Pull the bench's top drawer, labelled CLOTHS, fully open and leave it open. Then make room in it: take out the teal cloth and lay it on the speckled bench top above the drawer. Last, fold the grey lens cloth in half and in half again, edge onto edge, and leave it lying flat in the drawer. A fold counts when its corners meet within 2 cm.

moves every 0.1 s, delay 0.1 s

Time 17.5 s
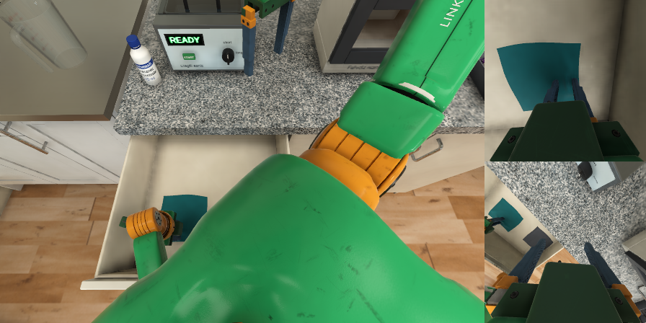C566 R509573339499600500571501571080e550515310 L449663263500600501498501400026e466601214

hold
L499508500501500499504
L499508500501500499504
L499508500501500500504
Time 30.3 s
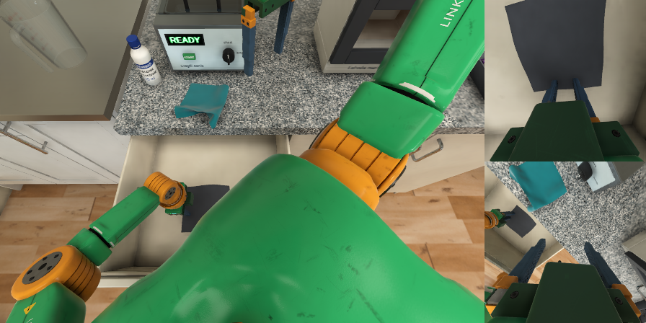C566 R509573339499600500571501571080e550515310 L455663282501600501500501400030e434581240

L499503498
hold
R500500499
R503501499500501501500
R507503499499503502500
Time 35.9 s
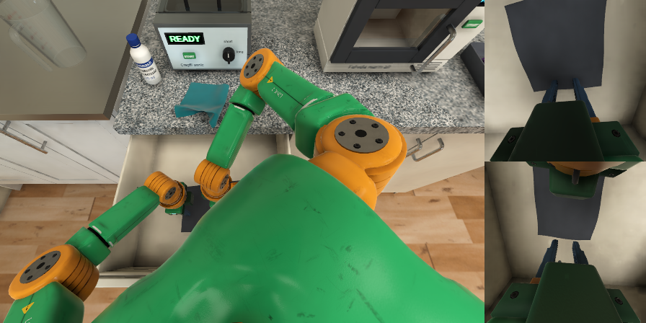C566 R484647282500600500500500600030e509566320 L455662282500600501501501400030e434580240

R498528498
R498530497
R498525498
R499519499e498508493
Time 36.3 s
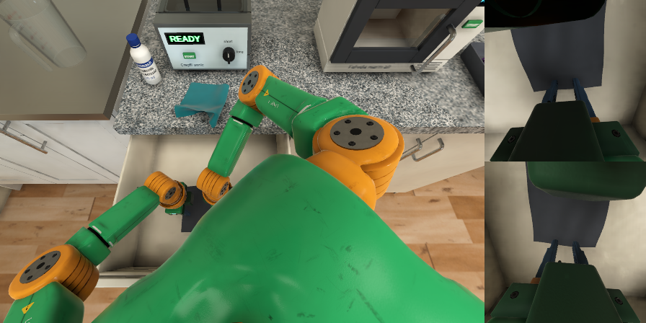C566 R483659281501600500500500600030e508573316 L455662282500600501501501400030e434580240

R500514499e499505495
R500508499500499501500e500503497
hold
hold
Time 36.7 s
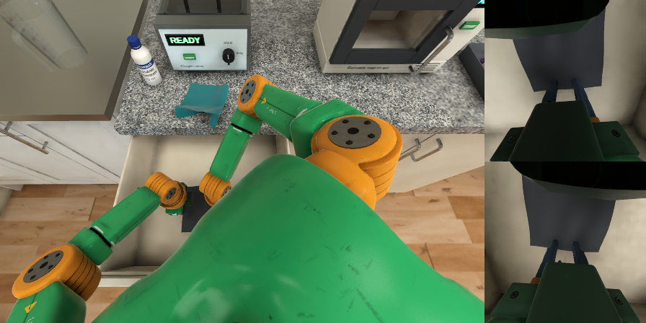C566 R483663282500600500499500600030e507574316 L455663282500600501501501400030e434580241

R500505500500500500493 L500503499499500500493
R500504500
R500504500500500500493 L499503499499500500493
hold
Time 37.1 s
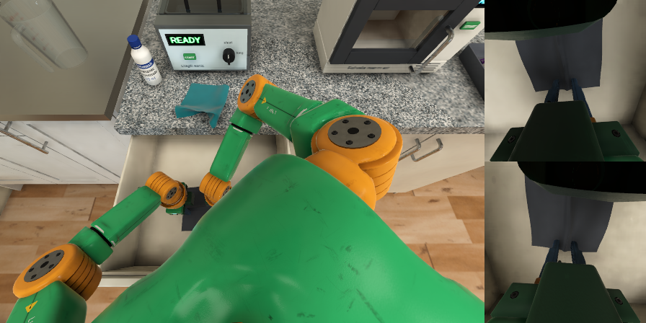C566 R483663282500600500499500600016e507574315 L455663282500600501500501400017e435580241

R500504500500500500494 L499503499500500500493
hold
R500504500500500500496 L499503498499500500497
hold
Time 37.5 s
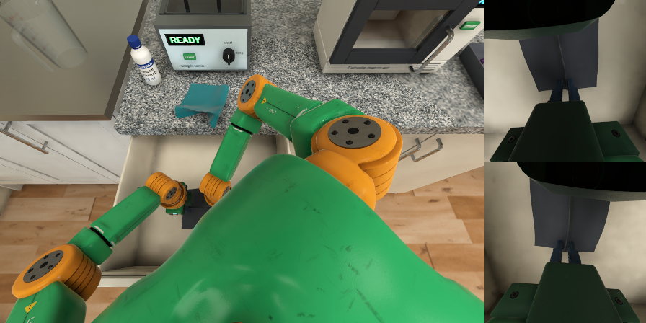C566 R483663282500600500499500600005e507574315 L455663282500600501500501400005e435580241

R500504500500501500497 L500503499500500500497
hold
hold
R500492500 L499492499
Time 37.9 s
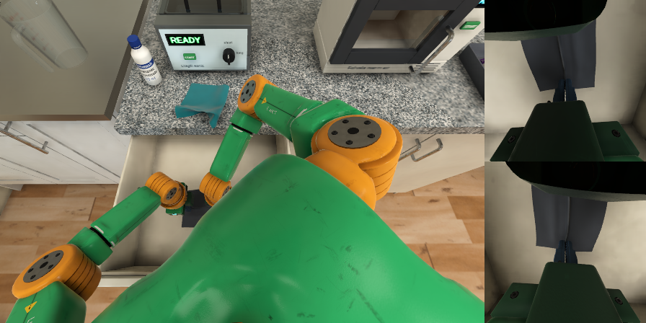C566 R483663282500600500500500600002e507574315 L455663282500600501500501400002e435580241

R500481501 L499480501
R500474507501500500504 L500474508500500500504
R501473514 L501473515501500500500
R501474522503500499500 L501474523503499500500
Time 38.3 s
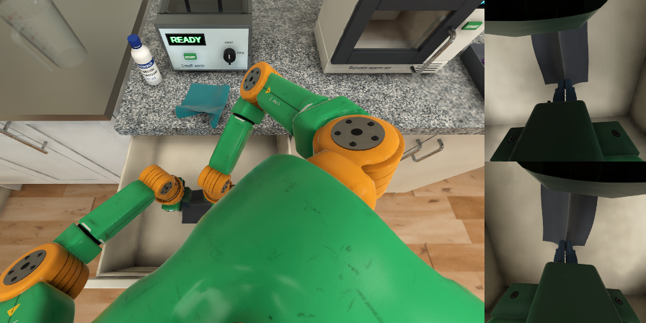C566 R483652285499600501500499600002e510568319 L456653285500600501500501400002e433576242

R500478527505500499500 L500478527505499500500
R500486522508500500500 L500487521508500500500
R500495513512500500500 L500497511512501501500
R500504497515500499500 L499505496515500501500
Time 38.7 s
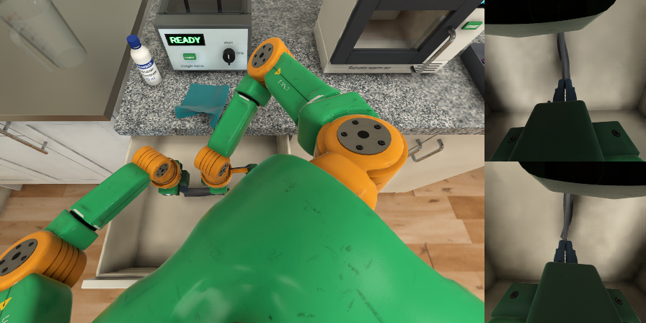C566 R483646293500600509500491600002e512562321 L455647293500600510501510400002e433573244

R500509484515500499500e468520479 L500510482514500500500
R499509476512499501500e470522475 L501510474511500499500
R500508474508499501500e477521474 L502509473508500499500
R501510475504500500500 L502510475
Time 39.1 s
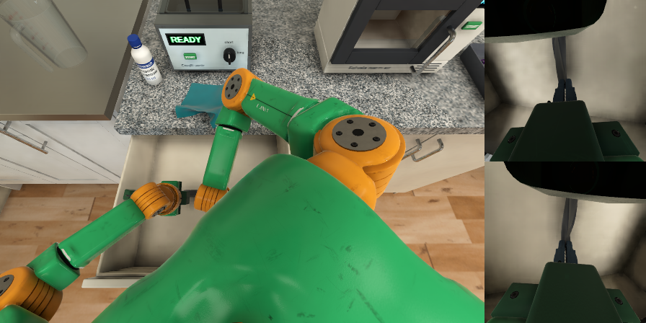C566 R483650285500595530499470595002e499572311 L456651286500595531501531405002e424578230

R501513477 L502513477
R501515479 L501515478
R501515480 L501516479500500500500
R501514480 L500515480
